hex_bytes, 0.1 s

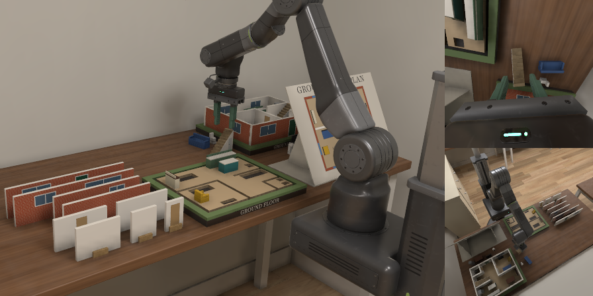R 38 553 1729, 0 100 0, -83 0 56, 46. Base. Camera 1460, 2 35 94, 100 -6 0

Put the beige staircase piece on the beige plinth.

7FA7FE7FC8088087FC95A800800800
